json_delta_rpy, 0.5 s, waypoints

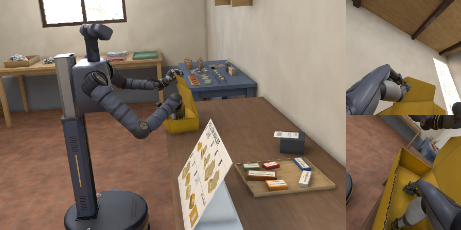R 480 6 797, 1 2 -100, 5 100 2, 83, tips 15 -2 125, 21 96 125, 4 96 126, -13 97 121, -28 97 106. L 513 164 1057, 39 -92 -9, -46 -10 -88, 3, tips 27 -49 120, 21 -58 128, -3 -76 127, -12 -67 121, -28 -81 109. Base. Camera 386 -2010 1517, 4 95 -31, 100 -6 -6

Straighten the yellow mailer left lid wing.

{"right": {"position": {"x": 0.0, "y": -0.4, "z": -7.5}, "rotation": {"roll": -1.0, "pitch": 0.7, "yaw": 0.3}, "thumb": {"thumb_x": -1.0, "thumb_y": 0.0, "thumb_z": -1.0}, "index": {"index_x": 0.4, "index_y": -0.3, "index_z": 0.4}, "middle": {"middle_x": 1.0, "middle_y": 1.0, "middle_z": 0.0}, "ring": {"ring_x": 0.1, "ring_y": -0.1, "ring_z": -0.3}, "little": {"little_x": 0.1, "little_y": 0.3, "little_z": -0.6}}, "left": {"position": {"x": 20.3, "y": 4.2, "z": -11.6}, "rotation": {"roll": 1.6, "pitch": -5.6, "yaw": 0.4}, "grip": 0.00, "thumb": {"thumb_x": -1.6, "thumb_y": -3.2, "thumb_z": -1.6}, "index": {"index_x": 0.1, "index_y": 3.9, "index_z": -1.0}, "middle": {"middle_x": 0.0, "middle_y": -0.2, "middle_z": 0.0}, "ring": {"ring_x": 0.0, "ring_y": -2.4, "ring_z": 0.0}, "little": {"little_x": 0.0, "little_y": -1.1, "little_z": 0.0}}, "base": {"forward": 0.1, "left": 0.0, "turn_left": 0.0}}
